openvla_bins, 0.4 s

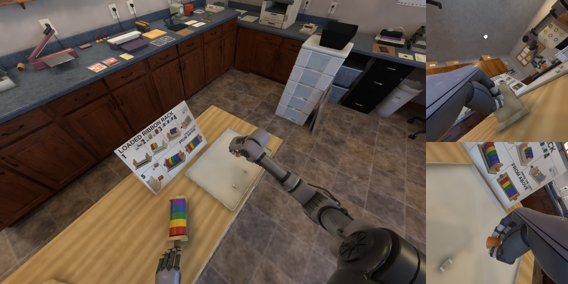R 137 63 868, 23 48 85, -87 -29 39, 19, tips 15 30 124, 22 63 125, 5 65 125, -12 58 121, -31 59 109. L -135 424 614, -2 -35 94, 1 94 35, 0, tips 15 -41 124, 21 -51 125, 5 -49 125, -11 -51 122, -29 -52 110. Base. Head -42 52. Camera 806, 0 -61 -79

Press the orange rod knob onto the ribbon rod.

84 143 113 89 100 123 11 128 128 128 128 128 128 128 128 128 128 128 128 128 128 128 128 128 128 128 128 128 1 128 128 128 128 128 128 128 128 128 128 128 128 128 128 128 128 128 128 128 128
